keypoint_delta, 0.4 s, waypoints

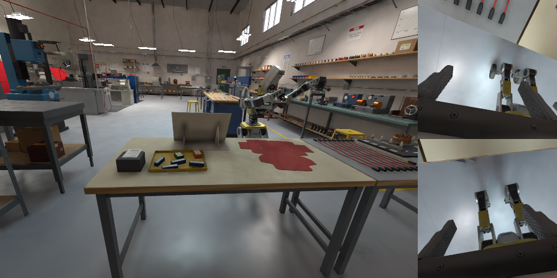R 669 265 1640, 0 100 0, -97 0 -24, 110. L 992 165 1621, 0 100 0, -97 0 -24, 110. Base. Camera 485, 1 32 95, 100 -5 0

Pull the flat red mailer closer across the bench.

R500500500500500500500500500 L501500501499500500499500500 B500500432
